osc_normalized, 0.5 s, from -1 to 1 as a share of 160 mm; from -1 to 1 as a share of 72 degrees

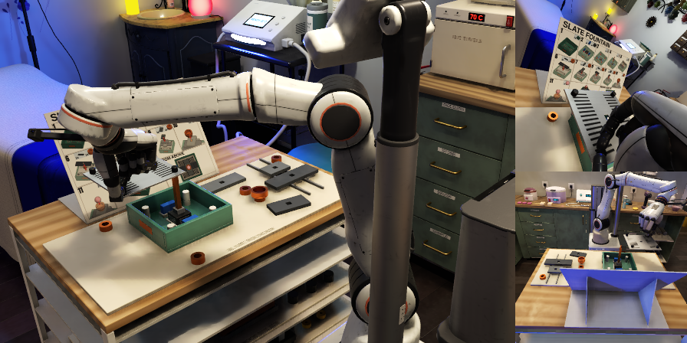R 549 242 190, 9 -7 -99, 67 -73 11, 0, tips 25 51 154, 28 80 157, 9 65 89, -14 61 79, -31 60 72. Base. Camera -447 727 740, 68 -59 -43, -67 -74 -5

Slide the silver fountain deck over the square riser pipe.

[0.065, -0.577, 0.010, 0.007, -0.001, 0.003, 1.00, 0.000, 0.000, 0.000, 0.000, 0.000, 0.000, 0.000, 0.000, 0.000, 0.000, 0.000, 0.000, 0.000, 0.000, 0.000, 0.000, 0.000, 0.000]
